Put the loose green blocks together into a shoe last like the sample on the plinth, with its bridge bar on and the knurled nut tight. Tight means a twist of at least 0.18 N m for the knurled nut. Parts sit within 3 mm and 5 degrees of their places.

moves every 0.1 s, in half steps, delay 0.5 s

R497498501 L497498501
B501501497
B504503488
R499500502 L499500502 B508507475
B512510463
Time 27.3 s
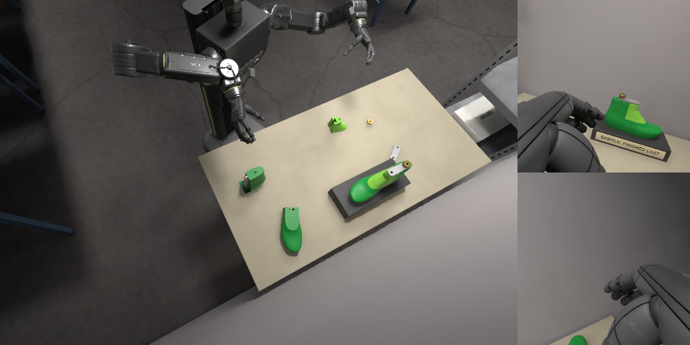C569 R508677356571558461466479408080t513490603i518589604m503589605r489590602l476588586e410647394 L610694454461554425416513553081t513510603i518411604m503411605r489410602l476412586e583729546

B515513453
B518515444
B521517436
B523519430
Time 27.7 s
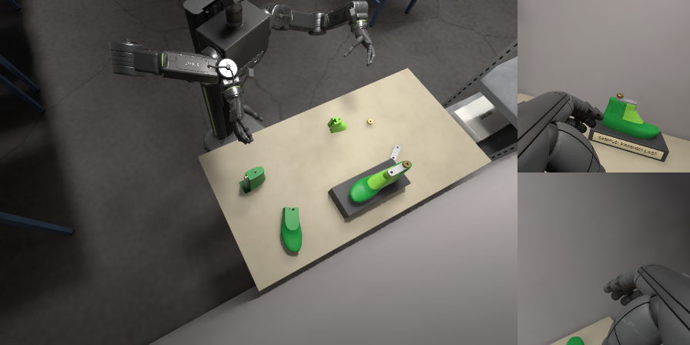C569 R504677355569558458463479410080t513490603i518589604m503589605r489590602l476588586e409647396 L611694449459554427418514556081t513510603i518411604m503411605r489410602l476412586e588729542

B524520426
B525520424
B525519425
B524519427
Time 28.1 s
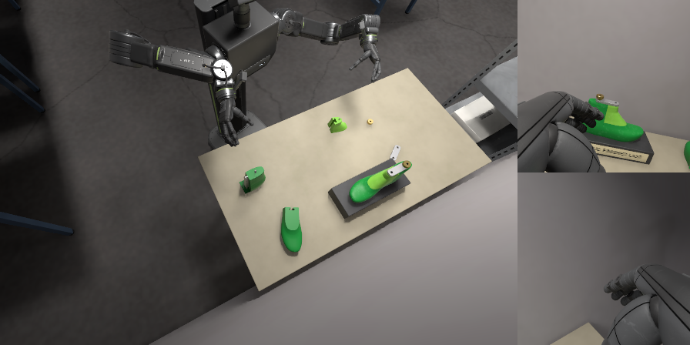C569 R495677351563558449450479416080t513490603i518589604m503589605r489590602l476588586e406647404 L613694430449554433427513567081t513510603i518411604m503411605r489410602l476412586e600729528

B523518431
B521517437
B518515446
B514512455
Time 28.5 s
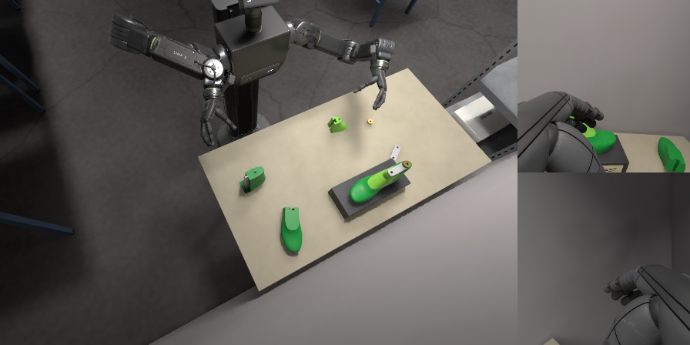C569 R478677349550559436433479429080t513490603i518589604m503589605r489590602l476588586e403647420 L611695399435554447444513582081t513510603i518411604m503411605r489410602l476412586e620729498

B511509466
B507506477
B503503489
hold
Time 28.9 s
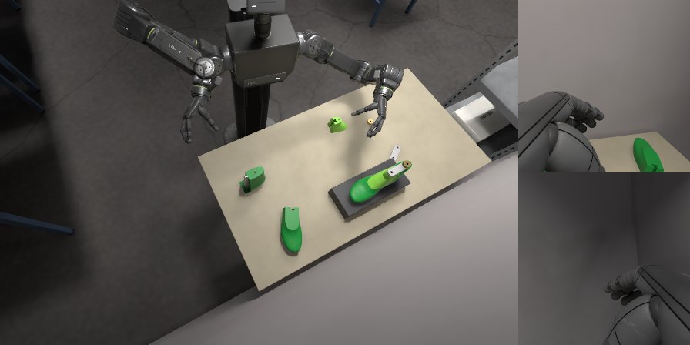C569 R461677350534559427419479446080t513490603i518589604m503589605r489590602l476588586e404647438 L602695369425554463464513592081t513510603i518411604m503411605r489410602l476412586e634729460

hold
hold
hold
R511510497508496498500t500501501i500499501m500498500r500498500l500499501
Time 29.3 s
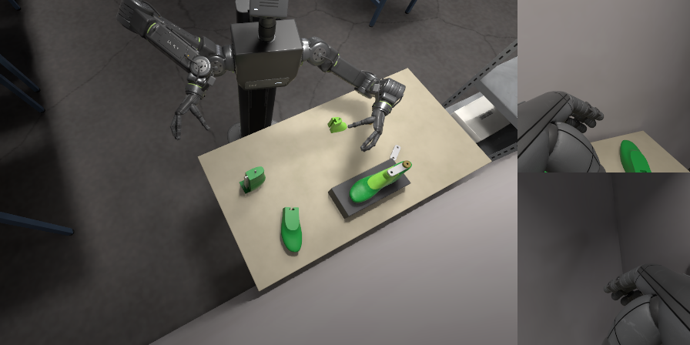C569 R455677352529559424415479452080t513490603i518589604m503589605r489590602l476588586e405647443 L597695360422554468471513595081t513510603i518411604m503411605r489410602l476412586e636729449

R521522496519490495500t500504501i500495501m500495500r500495500l500497502
R532532494526482495500m500495500r500495500
R536538491529474494500t500507501i500499500m500499500l500497502
R540542489525468497500t500514502i500499500m500499500
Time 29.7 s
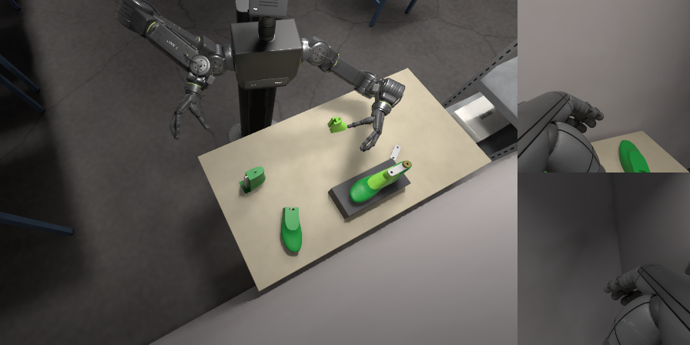C569 R455677352529558424415479452080t513490603i518589604m503589605r489590602l476588586e405647444 L597694361422554468471513595081t513510603i518411604m503411605r489410602l476412586e636729448

R540544489523464497500t500501500i500503499
R541546490518460502500t500504501i500502499m500497500
R540546492517458503500t500494499i500504498m500499500
R541548490513456506500i500504498
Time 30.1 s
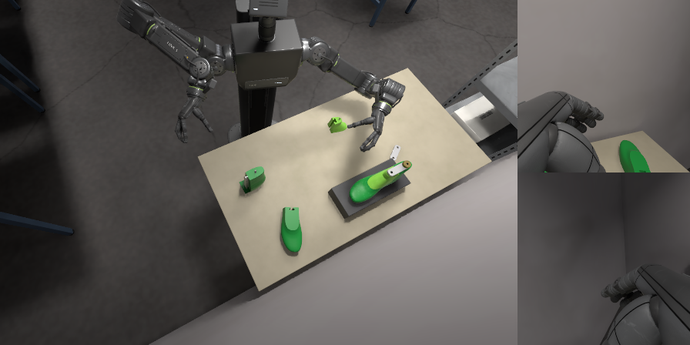C569 R459681351535566433418487444077t513493604i518581607m503585605r490585602l476585587e406646441 L597694361422554468471513595081t513510603i518411604m503411605r489410602l476412586e636729448

R541548490509456508500
R542548488506456509500
R542546488504456509500t500499500
R542546488501456510500
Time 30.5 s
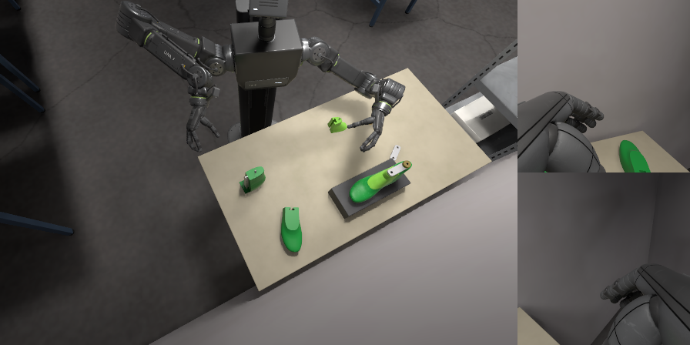C569 R467690349547574452432496427069t513500605i517579607m503584605r489585602l476584588e405648436 L597694360422554468471513595081t513510603i518411604m503411605r489410602l476412586e636729448

R543548491499456513500
R543548491499458513500
R546546490496458514500
R546546490495458516500
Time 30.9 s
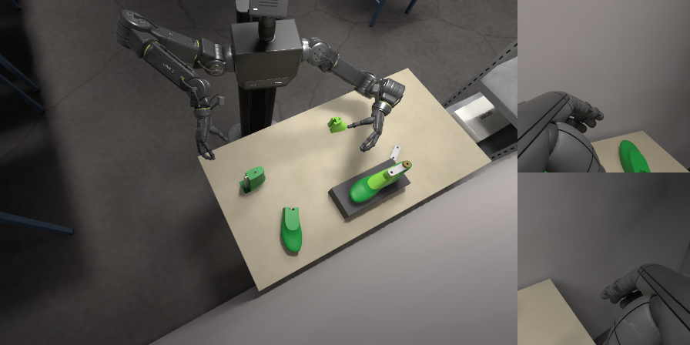C569 R476700347554579472456498410074t513495605i517580607m503584605r489585602l476584588e405651428 L597694360422554468471513595081t513510603i518411604m503411605r489410602l476412586e636729448

R546546490494458517500
R546546490492458516500
R545546492492458516500
R545546492491460518500
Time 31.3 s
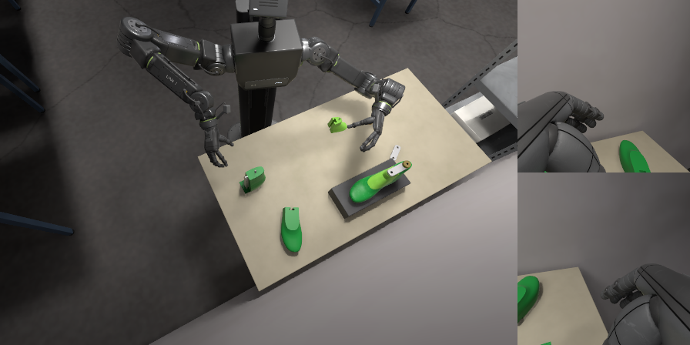C569 R483707346554583485478496403074t513495605i517580607m503584605r489585602l476584588e407651422 L597694360422554468471513595081t513510603i518411604m503411605r489410602l476412586e636729448

R545548492491460518500e536514442
R546546493488460519500e531524442
R545546492488462519500e528530442
R541542495488466519500e527528448
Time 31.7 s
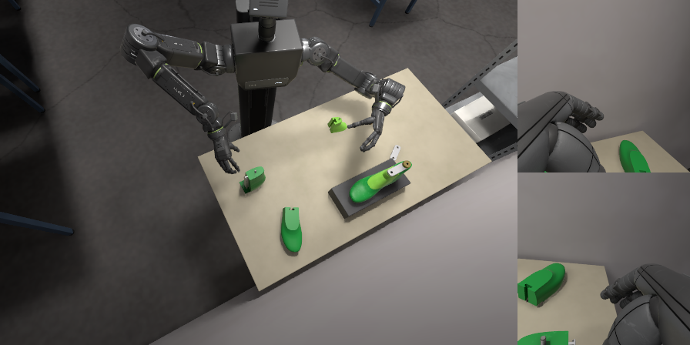C569 R491716344547588495504492400074t513495605i517580607m503584605r489585602l476584588e413650413 L597695360422554468471513595081t513510603i518411604m503411605r489410602l476412586e636729448

R534534498491470515500e523526458
R522522499492480509500e514518473
Re506510487
R501502503
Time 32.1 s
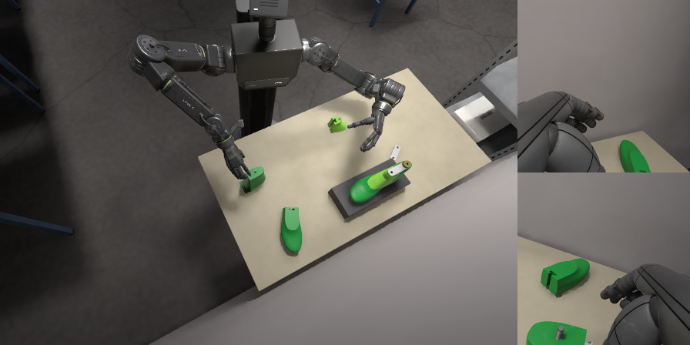C569 R500725342536593500532488406074t513495605i517580607m503584605r489585602l476584588e421652401 L597695360422554468470513595081t513510603i518411604m503411605r489410602l476412586e636729448

hold
hold
hold
hold
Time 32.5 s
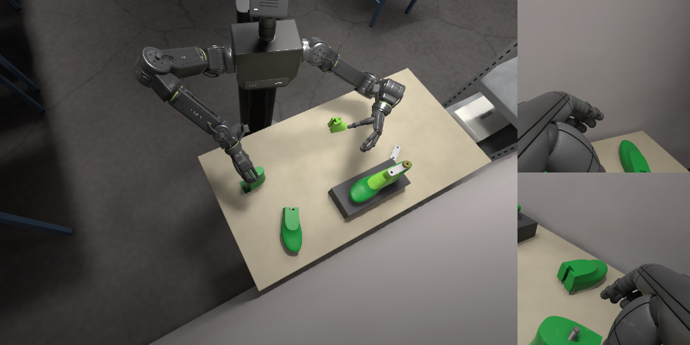C569 R504730341529596501545487412074t513495605i517580607m503584605r489585602l476584588e424656396 L597695360422554468471513595081t513510603i518411604m503411605r489410602l476412586e636729448

hold
R498498503
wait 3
R497498501
R491496499501504498500
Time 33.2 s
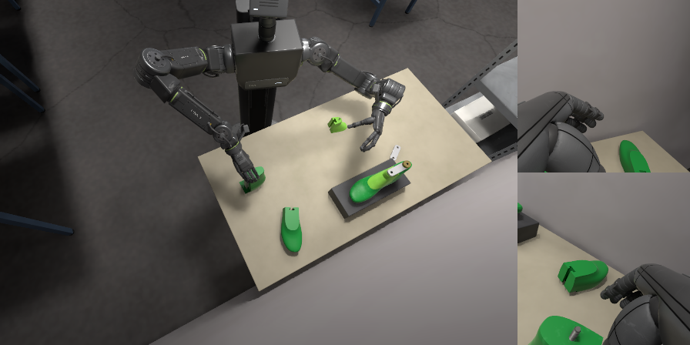C569 R504730341529596500545486412074t513495605i517580607m503584605r489585602l476584588e423656395 L597695360422554468471513595081t513510603i518411604m503411605r489410602l476412586e636729448

R477494495504512498500
R456490492507524493500
R430488488513538487500e457508532
R405486486517550480500e440514548
R385486488521562473500e430522560
R371488496526572465500e419536575
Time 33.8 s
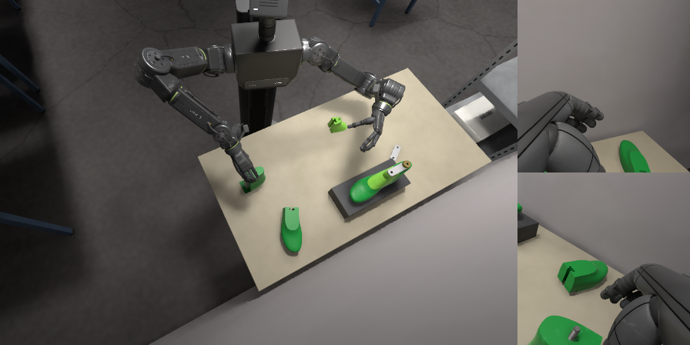C569 R503730341530595500544487411074t513495605i517580607m503584605r489585602l476584588e423656396 L597695360422554468471513595081t513510603i518411604m503411605r489410602l476412586e636729448

R363496505531578458500e413552585
R367504514530576455500e412570589
R381512518526566457500e422584586
R403516520519548465500
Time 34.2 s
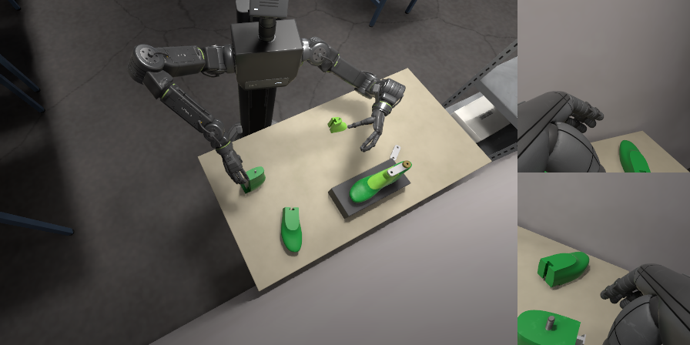C569 R493728339536593500525490404074t513495605i517580607m503584605r489585602l476584588e416657401 L597695360422554468471513595081t513510603i518411604m503411605r489410602l476412586e636729448

R428518514510530476500e453596558
R454520510504514486500e466598540
R481522505499500494500e479600520
R508522502495488497500e488604500
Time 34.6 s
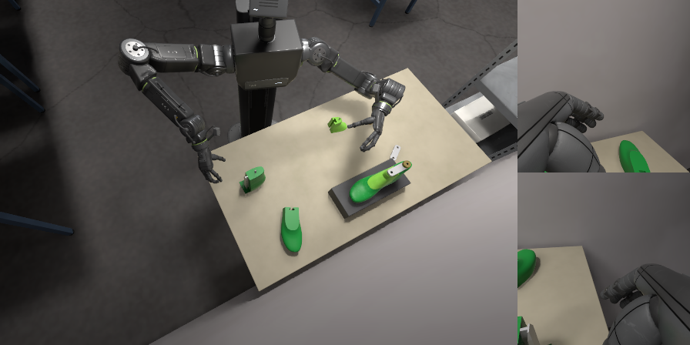C569 R471726339557582494480506402074t513495605i517580607m503584605r489585602l476584588e401666416 L597694360422554468471513595081t513510603i518411604m503411605r489410602l476412586e636729448

R539522501494478499500e501608479
R569516498493470500500e512600458
R594508496491462504500e527588437
R610500497488456509500e536568421
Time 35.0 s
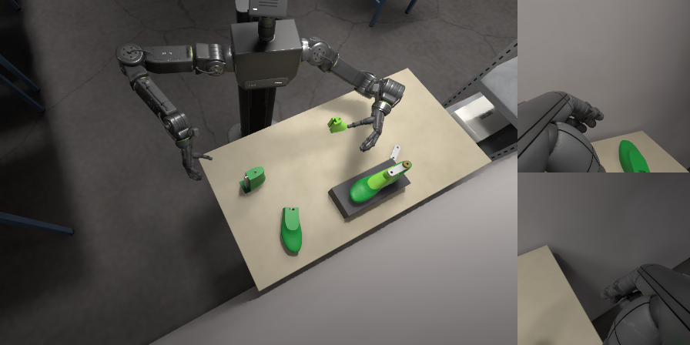C569 R457729341568572486461519410074t513495605i517580607m503584605r489585602l476584588e391683428 L597694361422554468471513595081t513510603i518411604m503411605r489410602l476412586e636729448

R616490498483452516500e543546414
R617482501480450521500e548524410
R610474504475450525500e552508412
R599472507473452528500e550490418
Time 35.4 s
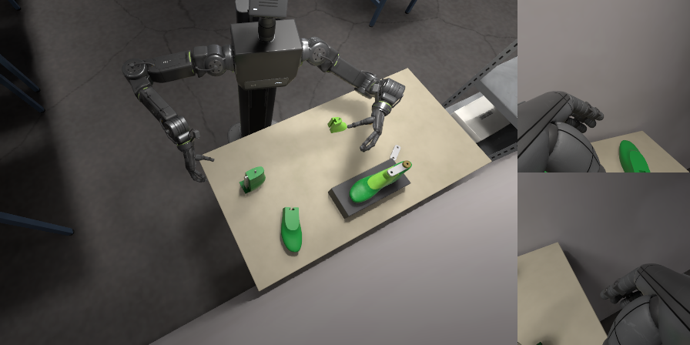C569 R461733341570570491471517406074t513495605i517580607m503584605r489585602l476584588e390700426 L597694360422554468471513595081t513510603i518411604m503411605r489410602l476412586e636729448

R586472508471454532500e548478426
R575472508473458533500e546466432
R561474507474464531500e542464443
R548478506478470529500e538462453
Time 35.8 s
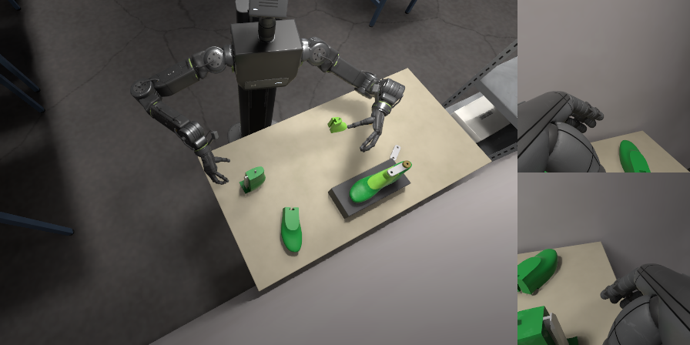C569 R481733340565576504498508400074t513495605i517580607m503584605r489585602l476584588e397710412 L597694360422554468471513595081t513510603i518411604m503411605r489410602l476412586e636729448

R537482504481476523500e532464463
R526484504484482518500e523470474
R517488503489488514500
hold
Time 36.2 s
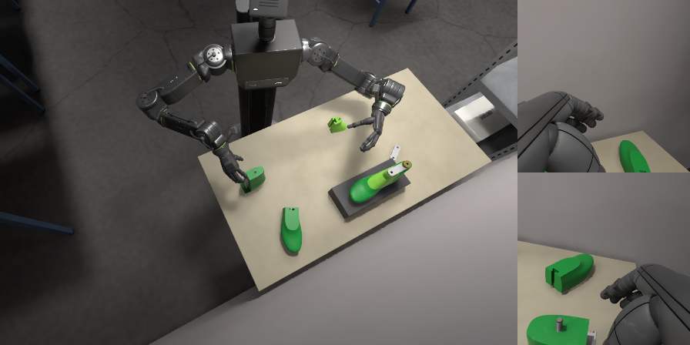C569 R497728341548588507526494404074t513495605i517580607m503584605r489585602l476584588e405707398 L597695360422554468471513595081t513510603i518411604m503411605r489410602l476412586e636729448

R503496502498496503500
hold
hold
hold
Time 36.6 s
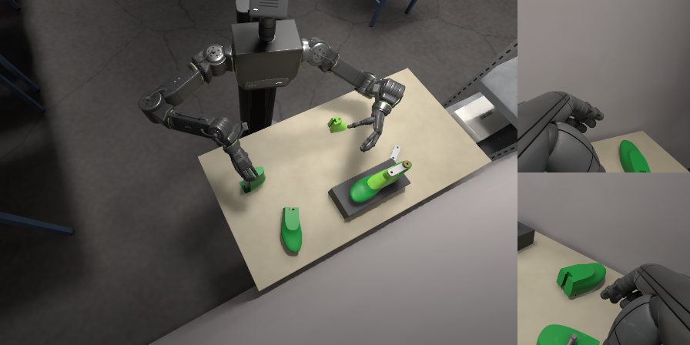C569 R504725341533595502542488410074t513495605i517580607m503584605r489585602l476584588e411701391 L597695360422554468471513595081t513510603i518411604m503411605r489410602l476412586e636729448

R498522503
R499544502
R499568502
R499578502498502499500
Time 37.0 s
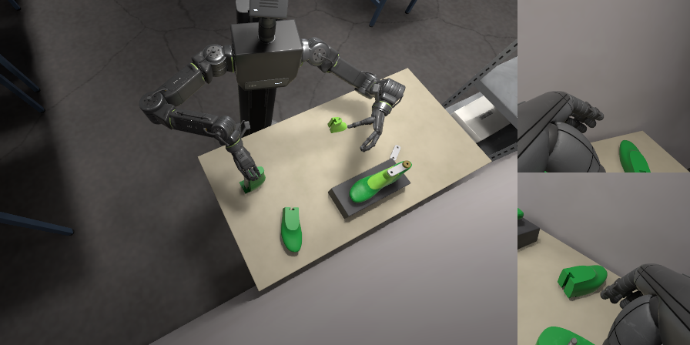C569 R505725341529596501546487412074t513495605i517580607m503584605r489585602l476584588e412700390 L597694360422554468471513595081t513510603i518411604m503411605r489410602l476412586e636729448

R499580502
R501572503
R501558503
R499544502e502510501
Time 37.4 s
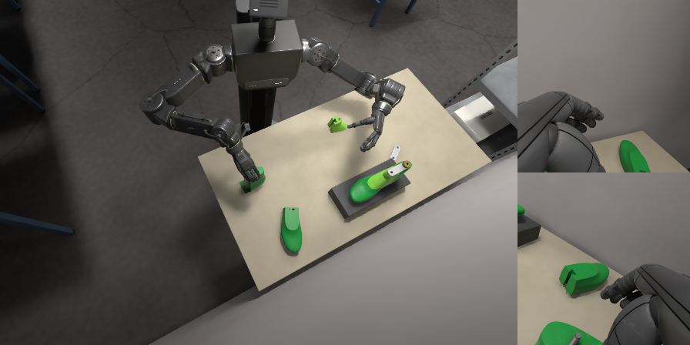C569 R505729341529596501546487412074t513495605i517580607m503584605r489585602l476584588e412701390 L597694360422554468471513595081t513510603i518411604m503411605r489410602l476412586e636729448

R499524502e503502499
hold
hold
Rt500502500i500505499m500497500r500497500l500498501
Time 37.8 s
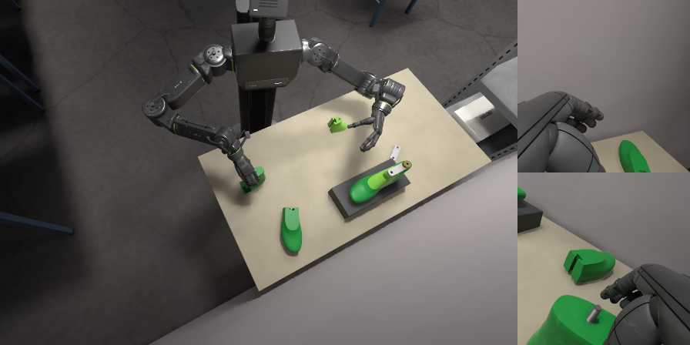C569 R505744341529596500545486412074t513495605i517580607m503584605r489585602l476584588e412708391 L597694360422554468471513595081t513510603i518411604m503411605r489410602l476412586e636729448

Rt500508500i500499498m500492500r500492500l501494503
Rt500511500i500495499m500488500r500488500l501490503
Rt500510500i500492499m500488500r500488500l500490502
Rt500510500i501491500m500488500r500488500l500490501
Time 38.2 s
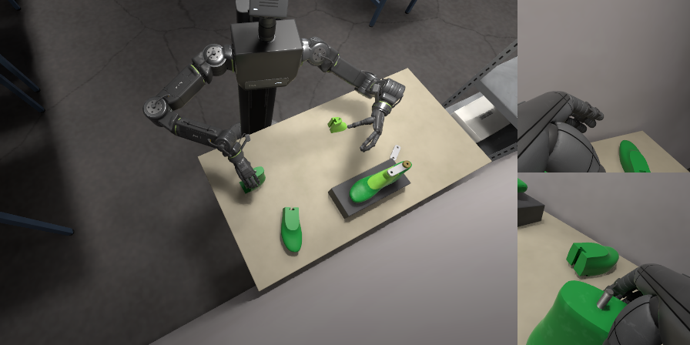C569 R505747341529596500545486412074t513495605i517580607m503584605r489585602l476584588e412709392 L597695360422554468471513595081t513510603i518411604m503411605r489410602l476412586e636729449

Rt500510500i501490500m500488500r500488500l500488500
Rt500510500i500489500m500489500r500489500l500489500
Rt500497500i500489500m500501500r500501500l500495500
Rt500504499i500499499m500499499r500499499l500501500
